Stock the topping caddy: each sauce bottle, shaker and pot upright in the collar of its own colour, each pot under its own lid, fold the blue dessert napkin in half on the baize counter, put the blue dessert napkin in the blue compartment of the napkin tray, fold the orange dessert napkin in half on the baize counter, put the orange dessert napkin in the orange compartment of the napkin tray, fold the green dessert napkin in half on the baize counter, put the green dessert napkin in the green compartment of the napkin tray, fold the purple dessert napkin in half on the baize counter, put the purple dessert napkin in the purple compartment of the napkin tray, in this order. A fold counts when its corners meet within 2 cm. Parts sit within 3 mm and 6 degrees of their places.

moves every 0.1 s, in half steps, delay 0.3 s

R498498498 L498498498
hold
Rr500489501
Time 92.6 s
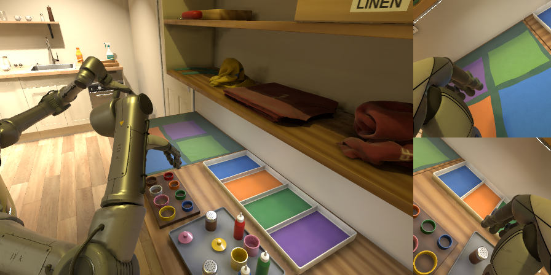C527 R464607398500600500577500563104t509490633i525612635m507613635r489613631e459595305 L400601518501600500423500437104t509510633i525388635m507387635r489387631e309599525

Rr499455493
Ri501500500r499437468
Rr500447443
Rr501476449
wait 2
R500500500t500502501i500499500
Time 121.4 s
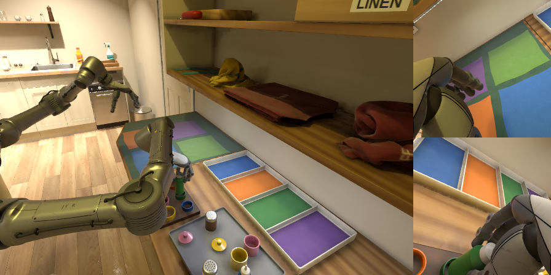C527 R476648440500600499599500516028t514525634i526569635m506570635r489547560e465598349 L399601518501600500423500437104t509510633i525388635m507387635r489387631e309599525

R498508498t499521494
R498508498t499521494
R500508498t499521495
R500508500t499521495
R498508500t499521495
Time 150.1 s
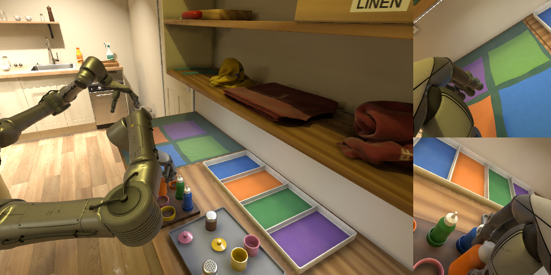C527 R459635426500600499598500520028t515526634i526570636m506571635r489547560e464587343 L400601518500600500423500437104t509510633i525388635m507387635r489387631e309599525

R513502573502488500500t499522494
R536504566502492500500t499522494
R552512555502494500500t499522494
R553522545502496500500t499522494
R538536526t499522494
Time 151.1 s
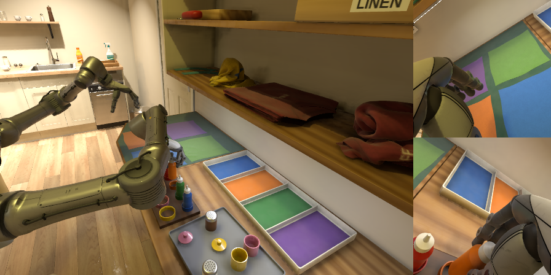C527 R466644457501600499594500533028t515526634i526570636m506571635r489547560e463594363 L399602519501600500423500437104t509510633i525388635m507387635r489387631e308599525

Rt499522494
R500498498t498522494
Rt498522494
Rt498522494
R500498496t498522494
R500500496t498522494
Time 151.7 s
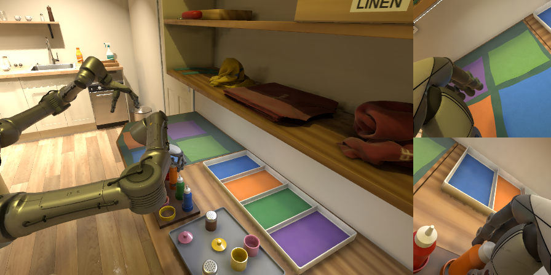C527 R467647456501600500594499533028t515526634i526570636m506571635r489547560e463595363 L399601519501600500423500437104t509510633i525388635m507387635r489387631e308599525

Rt498522494
Rt498522494
Rt498522494
Rt498522494
R500498496t498522494
R500500496t498522494
R500504498t498522494
R500508498t498522494
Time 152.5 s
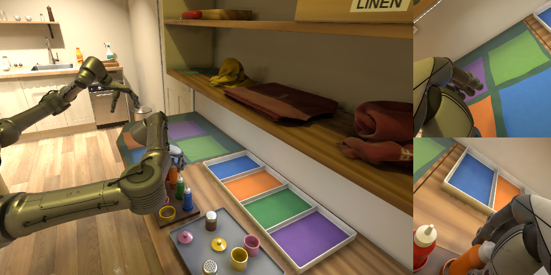C527 R467648456501600500594499533028t515526634i526570636m506571635r489547560e463596362 L399601519501600500423500437104t509510633i525388635m507387635r489387631e308599525

R500510498t497522494
R500510498t497522494
R500508500t497522494
R500508500t497522494
R498508498t497522494
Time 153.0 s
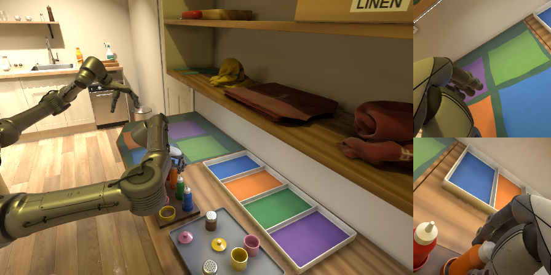C527 R467650456501600500594499533028t515526634i526570636m506571635r489547560e463597362 L399601518501600500423500437104t509510633i525388635m507387635r489387631e308599525

R498508496t497522494
R498506498t497521494
R500506498t497521494
R500508498t497522494m501491496
R500508498t497522494
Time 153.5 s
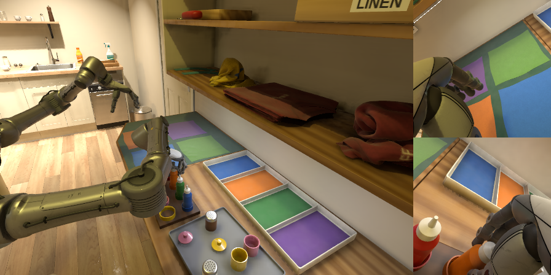C527 R467653456501600500594499533028t515526634i526570636m506571635r489547560e463598362 L399601518501600500423500437104t509510633i525388635m507387635r489387631e308599525

R498508498t497522494
R498508498t497522494
R498508498t497522494
R500498498t497522494m499491497
Rt497522494
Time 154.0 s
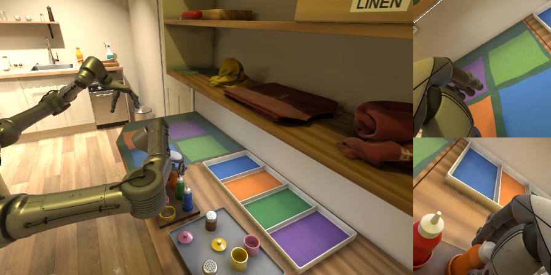C527 R467655456501600500594499533028t515526634i526570636m507571635r489547560e463599362 L399601518501600500423500437104t509510633i525388635m507387635r489387631e308599525

Rt497522494
Rt497522494
Rt497522494
Rt497521494
Rt498512497i499494498m500495498
Rt500501500i500499500m500499500
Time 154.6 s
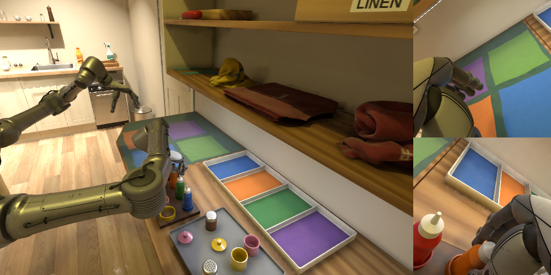C527 R467655456501600500594499533029t514526634i526570636m507571635r489547560e463599362 L399601518501600500423500437104t509510633i525388635m507387635r489387631e309599525

Rt500499500i500501500m500501500
hold
Ri500501500m500501500
Rt500499500i500501500m500501500
Rt499496500i500505500m500505500
Rt499492500i500510500m500509500r500498505
Rt499491500i500512500m500511500r500497507
Rt498490500i500512500m500511500r500497507
Rt499495500r500499506
Rt500498500m500504500
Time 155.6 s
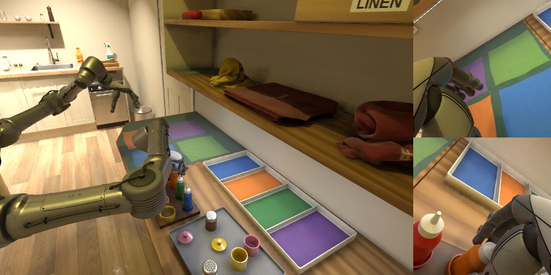C527 R467655456501600500594499533044t513519634i526579636m507579635r489545563e463599362 L399601518501600500423500437104t509510633i525388635m507387635r489387631e309599525

Rt500501500
Rr500500501
hold
hold
R498496496
R498492496
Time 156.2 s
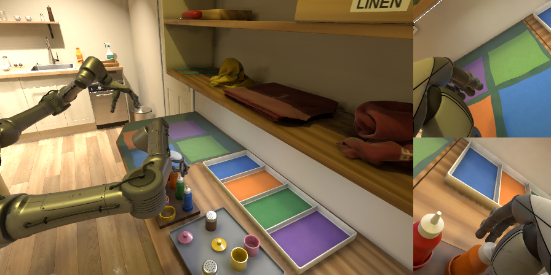C527 R467655456501600500594499533059t512513634i526589636m507588635r489544571e463599362 L399601518501600500423500437104t509510633i525388635m507387635r489387631e308599525

R500482498
R500468498
R498454498
R498438496
R500430496
R502432498
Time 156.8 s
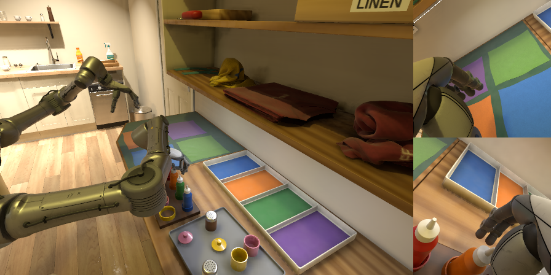C527 R467649456501600500594499534059t512513634i526589636m507588635r489544571e463596362 L399601518501600500423500437104t509510633i525388635m507387635r489387631e308599525

R500448498
R500472498
hold
hold
R511498485500504500500t500499500i500502500m500502500
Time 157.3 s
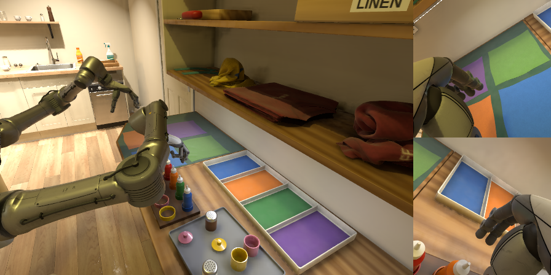C527 R467635456501600500594499533059t512513634i526589636m507588635r489544571e462589362 L399601518501600500423500437104t509510633i525388635m507387635r489387631e309599525

R522498469500506500500t499496500i500504500m500504500
R535498450500510500500m500504500
R546498437500512500500
R553498426500514500500
R557500422500514500500
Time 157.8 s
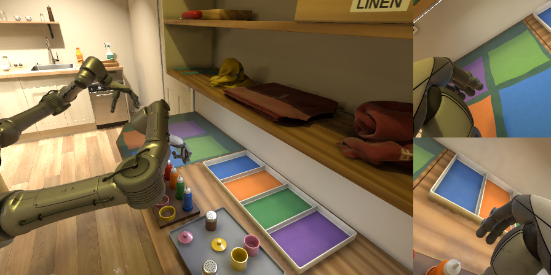C527 R472635451501600500596499530065t512510634i526592636m507592635r489544571e463588357 L399601519501600499423500437104t509510633i525388635m507387635r489387631e308599525

R559500422500514500500
R557500422500514500500
R557500420498514500500
R557498420498516500500
R559496420500516500500
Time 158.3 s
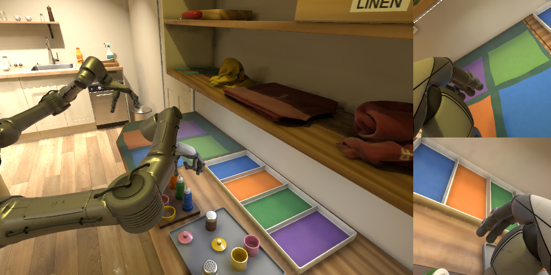C527 R487635431501600500598499517067t512509634i526592636m507593635r489544571e465588339 L399601518501600500423500437104t509510633i525388635m507387635r489387631e308599525

R559496420500514500500
R559496420500514500500
R554504428500514500500
R539528449500512500500
R522556471
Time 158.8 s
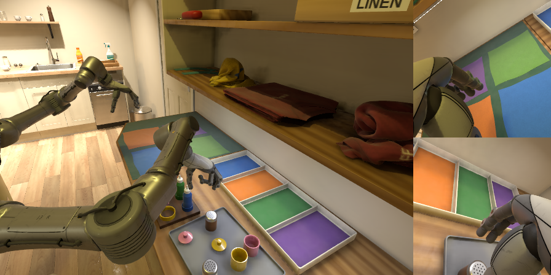C527 R503635411500600500600500504067t512509634i526592636m507593635r489544571e463588323 L400601518501600500423500437104t509510633i525388635m507387635r489387631e308599525

R507580488
R500590496
R496584500
R496572498
R498552498
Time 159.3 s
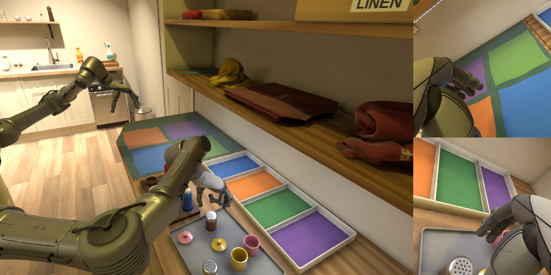C527 R509651403500600500600500499067t512509634i526592636m507593635r489544571e463594318 L400601518501600500423500437104t509510633i525388635m507387635r489387631e309599525

R498534498
R498514498
R496504498
hold
hold
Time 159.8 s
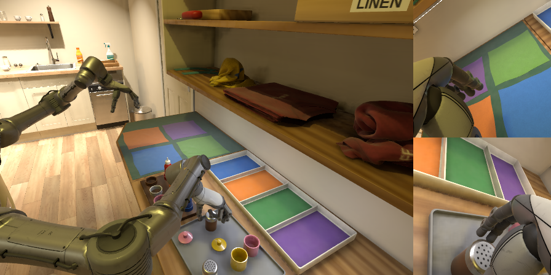C527 R509664403500600500600500499067t512509634i526592636m507593635r489544571e463599318 L400601518501600500423500437104t509510633i525388635m507387635r489387631e309599525

hold
hold
R498496500
hold
hold
R498498500
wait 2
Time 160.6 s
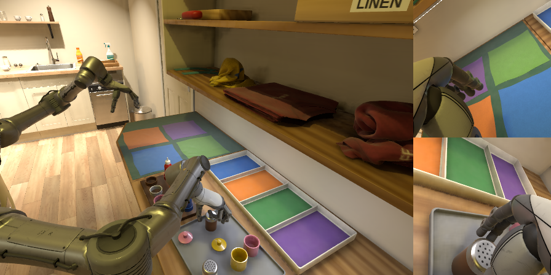C527 R508664403500600500600500499067t512509634i526592636m507593635r489544571e463599318 L400601518501600500423500437104t509510633i525388635m507387635r489387631e309599525

Rt500503500i500498500m500496500
R498500500t501504500i500497500m500495500
Rm500495500
Rt501504500i500496500m500495500
Rt501504500i500496500m500495500
Ri500496500m500495500
Rt501504500i500495500m500495500
Rt501504500i500494500m500495500
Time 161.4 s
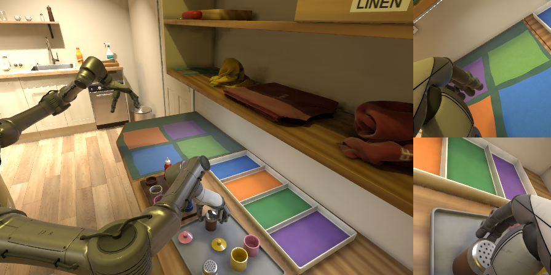C527 R508664403500600500600500499055t513515634i526587636m507585635r489544571e463599319 L400601518501600500423500437104t509510633i525388635m507387635r489387631e309599525

Rt501504500i500494500m500495500
Rt501504500i500493500m500495500
Rt501504500i500493500m500495500
Rt500500499i500493500m500498500
Rt500499500i500493500m500500499
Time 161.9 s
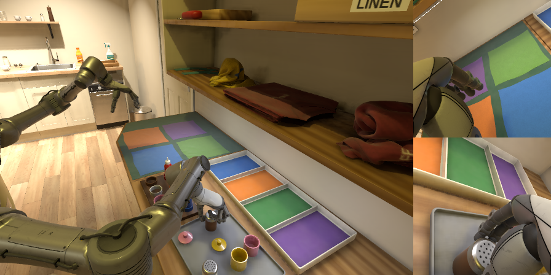C527 R508664403500600500600500499042t514520634i526579636m507577635r489544571e463599319 L400601518501600500423500437104t509510633i525388635m507387635r489387631e309599525

Rt501509499i499495499m500496499
Rt502519497i499494498m500493498r500500497
Rt502516497i499496498
R500496498t501517497i499493498m500493498r500500497
R500480500t501516497r500500497
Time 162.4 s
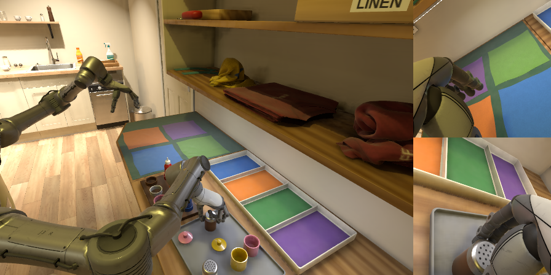C527 R508664403500600500600500499038t514520634i526574636m507575635r489544570e463599319 L400601518501600500423500437104t509510633i525388635m507387635r489387631e309599525

R498462500t501515497r500500497
R496440500t501515497r500500497
R492426499t501517497i498492498m500492497r500501497
R474428494500504500500t501519496i498490497m500491497r500501497
R451442489500510500500t502521495i498489497m500490496r500501497
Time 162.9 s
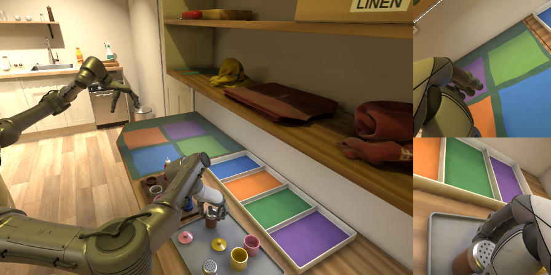C527 R509657403500600500600500499037t514521634i526574636m507575635r489544565e463597318 L400601518500600500423500437104t509510633i525388635m507387635r489387631e309599525

R429460484498512500500t502522495r500501498
R413470480498514500500t502522495r500501498
R404476478500514500500t502522495r500501499
R405478482500514500500t502522495r500501499
R414482495498514502500t502522495
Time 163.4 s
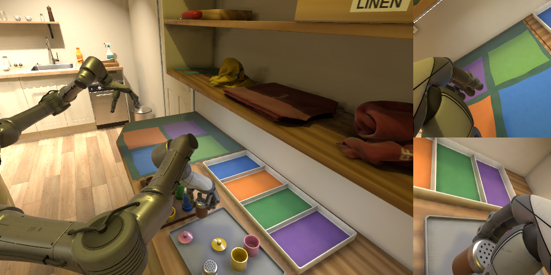C527 R495644400501600500600499491036t514522634i526574635m507575635r489545561e461590315 L400601518500600500423500437104t509510633i525388635m507387635r489387631e309599525

R421488515498512502500t502522495
R431492544498508502500t502522495e513484571
R436496568498506502500t502522495e510462596
R439498580498506502500t502522495e503448610
R441496582t502522495e495444613
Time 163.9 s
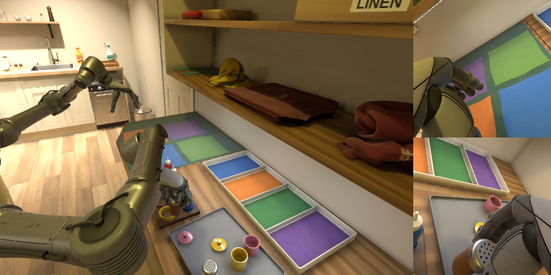C527 R474640402501600500598499480036t514522634i526574635m507575635r489546560e462586321 L400601518500600500423500437104t509510633i525388635m507387635r489387631e309599525

R441496580500504500500t502522495e487448611
R441496578500504500500t501522495e481452609
R443496578500504500500t501522495e477464606
R445494578500504500500t501522495e470468602
R447498578502504500500t501522495e466476598
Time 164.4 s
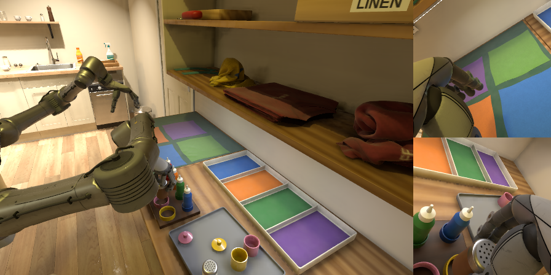C527 R458640423501600499597499476036t514522634i526574635m507575635r489546560e460572349 L399602518500600500423500437104t509510633i525388635m507387635r489387631e309599525

R451502577502504500500t501522495m499490497e468490594
R459508579t501522495
R469516580t501522495
R475520584t501522495
R477524580t501522495
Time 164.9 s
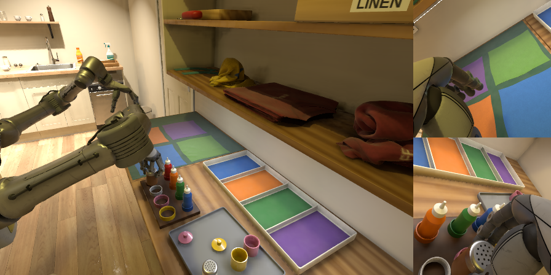C527 R445641444501600499596499472036t514522634i526574635m506575635r489546560e452568375 L399601519501600500423500437104t509510633i525388635m507387635r489387631e309599525

R482534559t501522495
R490540537t501522495
R497536514t501522495
R498528500t501522495
R500516494t501522495
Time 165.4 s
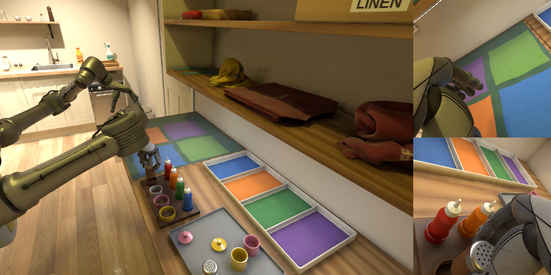C527 R440649462501600499596499472036t514522634i526574635m506575635r489546560e445575392 L399602519501600500423500437104t509510633i525388635m507387635r489387631e309599525

Rt501522495
Rt501522495
Rt501522495
Rt500522495
Rt500522495
R500498496t500522495
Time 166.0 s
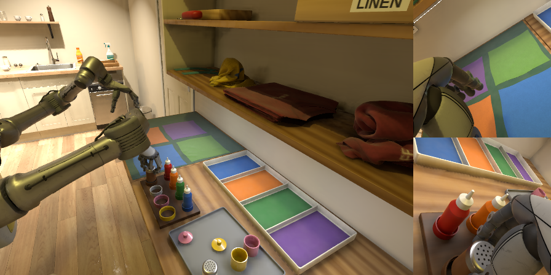C527 R440653462501600500596499473036t514522634i526574635m506575635r489546560e445577393 L399601519501600500423500437104t509510633i525388635m507387635r489387631e309599525

Rt500522495i499490498
R500498496t500522495
Rt500522495
Rt500521495
Rt500521495
R500500496t500521495
R500502496t500521495m501489496
R498504496t500521495
R498506498t500521495
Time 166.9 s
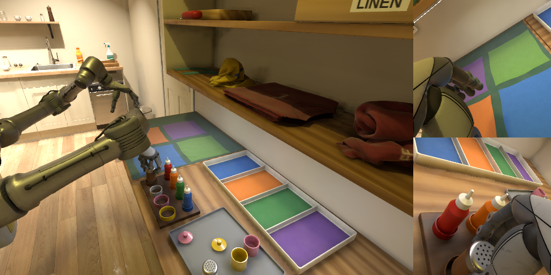C527 R440653462501600500596499473036t514522634i526574636m506575635r489546560e445577393 L399601519501600500423500437104t509510633i525388635m507387635r489387631e309599525

R498508498t500521495
R500508498t500521495
R500508498t500521495
R500510496t500522495
R500512496t500522495
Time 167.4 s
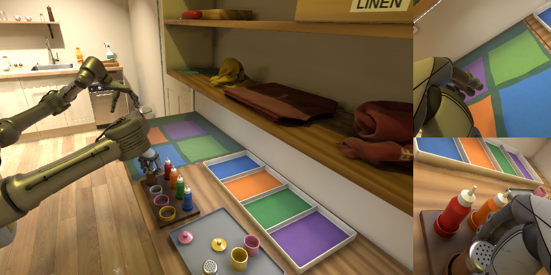C527 R440656462501600500596499473036t514522634i527573636m507575635r489546560e446578393 L399601519501600500423500437104t509510633i525388635m507387635r489387631e309599525

R500510496t500522495
R500508498t500522495
R500508498t500522495
R500508496t500522495m499489496
R500508496t500522495
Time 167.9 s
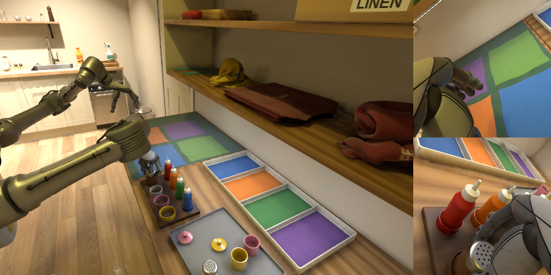C527 R440659462501600500596499473036t514522634i527573636m507575635r489546560e446580394 L399601519501600500423500437104t509510633i525388635m507387635r489387631e309599525

R500498498t500522495
Rt500522495m500490497
Rt500522495
R500498496t500522495
Rt500522495
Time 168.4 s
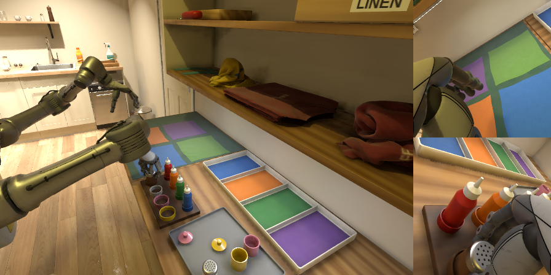C527 R440659462501600499596499473036t514522634i527573636m507575635r489546560e446581394 L399602519501600499423500437104t509510633i525388635m507387635r489387631e309599525

Rt500522495
Rt500522495
R500500496t500522495
R500502496t500522495
R500504496t500522495
R502506496t500522495
R502508496t500522495
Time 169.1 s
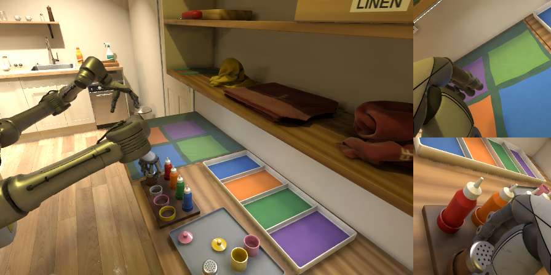C527 R440659462501600500596499473036t514522634i527573636m507575635r489546560e446581394 L399601519501600500423500437104t509510633i525388635m507387635r489387631e309599525

R500498498t500522495
R500498496t501522495
Rt501522495
Rt501522495
Rt501522495
Rt501522495
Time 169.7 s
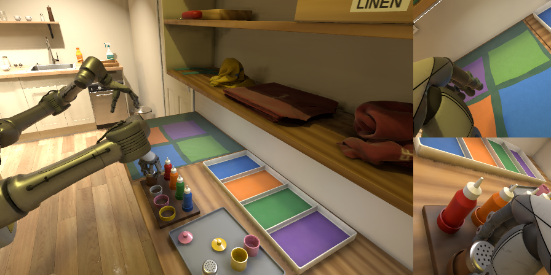C527 R440659462501600500596499473036t514522634i527573636m507575635r489546560e446580394 L399602519501600499423500437104t509510633i525388635m507387635r489387631e309599525

Rt500517497i498493498m500492498
R502500496t500506499i499498499m500497499
Rt500499500i500501500m500501500
hold
Ri500501500m500501500
Rt500501500i500501500m500501500
Rt500498500i500503500m500503500
Rt499495500i500508500m500507500r500499503
Rt499491500i500513500m500511501r500499506
Rt499491500i499513500m500511501r500499506
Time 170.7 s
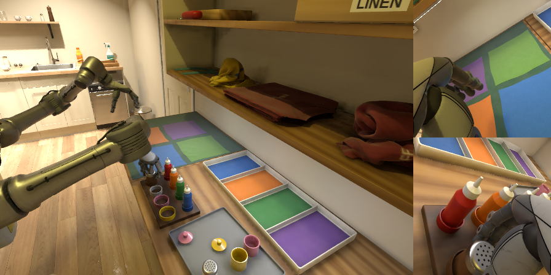C527 R440660462501600499596499473041t513519634i527575636m507576635r489546560e446581394 L399601519501600500423500437104t509510633i525388635m507387635r489387631e309599525

Rt499495500m500508500r500499506
Rt500499500r500499505
Rt500502500r500499504
hold
hold
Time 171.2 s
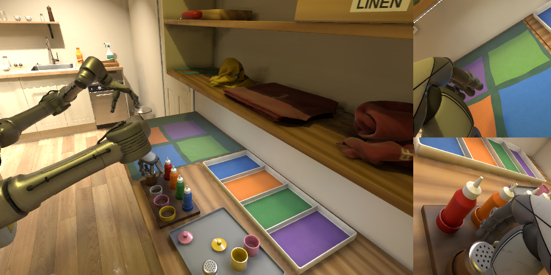C527 R440660462501600499596499473065t512509634i526590636m507590635r489545568e446581394 L399601519501600500423500437104t509510633i525388635m507387635r489387631e309599525

R500494498
R500490498
R500478498
R498468496
R498456496
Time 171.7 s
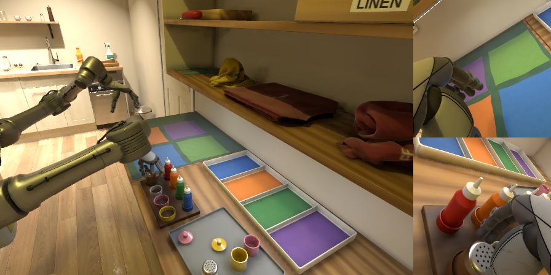C527 R440659462501600500596499473063t512511634i526591636m507591635r489544571e446580394 L399601519501600500423500437104t509510633i525388635m507387635r489387631e309599525

R500450496
R500446498
R500452498
R502470498
hold
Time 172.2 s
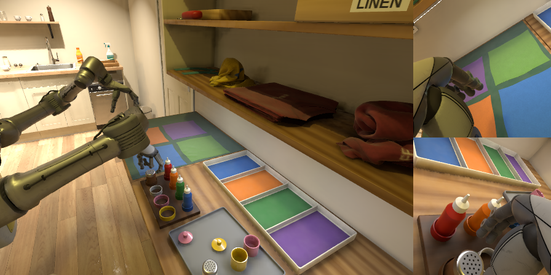C527 R440648462501600500596499473063t512511634i526591636m507591635r489544571e445574392 L399601519501600500423500437104t509510633i525388635m507387635r489387631e309599525

hold
hold
R498498496
hold
R501496488t500498500i500502500m500502500
R502494472
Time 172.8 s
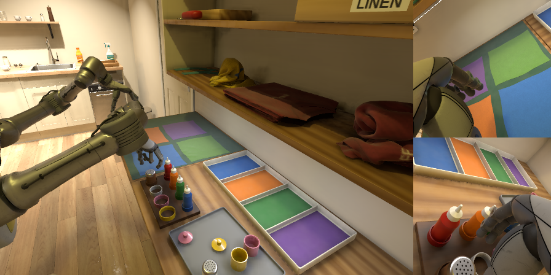C527 R440644462501600500596499473063t512511634i526591636m507591635r489544571e445572391 L399601519501600499423500437104t509510633i525388635m507387635r489387631e309599525

R505490448
R509484427e521470445
R513480415e518458431
R516478409e519464423
R526486408498498502500e527482416
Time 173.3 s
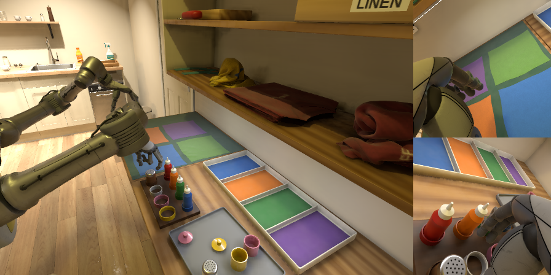C527 R441643455501600500596499473067t512509634i526592636m507593635r489544571e448568383 L399602519501600499423500437104t509510633i525388635m507387635r489387631e309599525

R543492413e528492410
R555500416498496502500e526500408
R557502418500496500500
R557502418500496500500
R555504418498496500500
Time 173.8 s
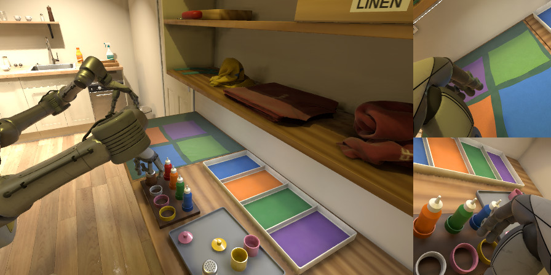C527 R448640432500600500597500474067t512509634i526593636m507593635r489544571e454563360 L399601519501600499423500437104t509510633i525388635m507387635r489387631e309599525

R557506418498496500500
R557506418500496500500
R557504418500496498500
R557504418500496498500
R557506418500494500500
